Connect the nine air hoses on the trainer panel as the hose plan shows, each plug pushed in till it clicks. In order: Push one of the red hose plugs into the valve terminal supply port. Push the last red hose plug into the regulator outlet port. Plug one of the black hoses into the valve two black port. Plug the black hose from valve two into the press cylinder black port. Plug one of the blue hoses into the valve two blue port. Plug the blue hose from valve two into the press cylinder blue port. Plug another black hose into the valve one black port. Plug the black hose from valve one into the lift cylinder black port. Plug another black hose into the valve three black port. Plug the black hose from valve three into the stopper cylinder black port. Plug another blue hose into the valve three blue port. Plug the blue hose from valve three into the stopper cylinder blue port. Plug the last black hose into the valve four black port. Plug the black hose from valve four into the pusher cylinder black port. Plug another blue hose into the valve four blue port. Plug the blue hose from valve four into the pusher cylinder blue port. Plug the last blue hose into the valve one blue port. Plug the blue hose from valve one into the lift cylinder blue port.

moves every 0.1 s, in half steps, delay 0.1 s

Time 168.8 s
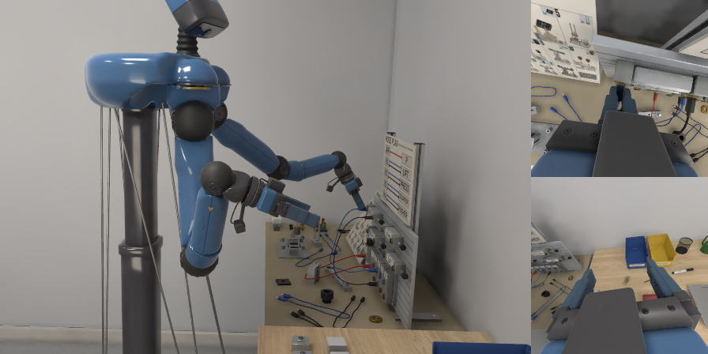C510 R529571541592537512513500401094e460612582 L607624801549587499500499400012e514577755

L500502500
L496502500
hold
hold
L497502499
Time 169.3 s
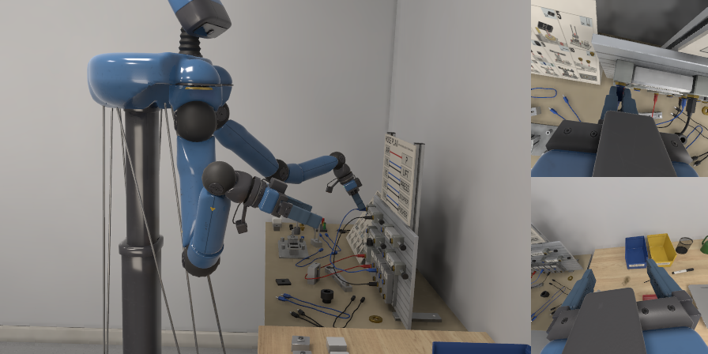C510 R530571541592537512513500401094e461612582 L607625801551586500500500400012e512580754

hold
hold
L498502501
L500502500500500500510
L500502500500500500507
hold
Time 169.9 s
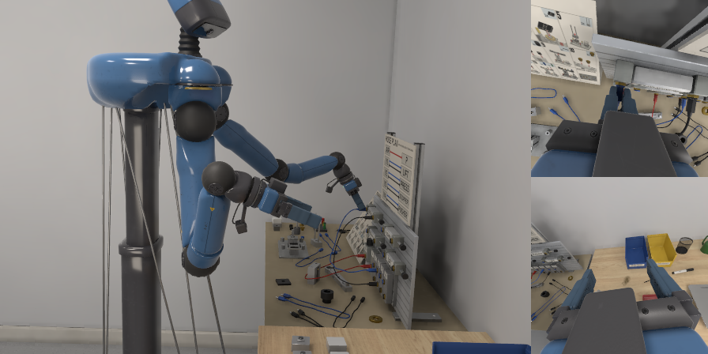C510 R530571541592537512513500401094e460612582 L607625801552586500500500400012e512580754

hold
hold
hold
hold
hold
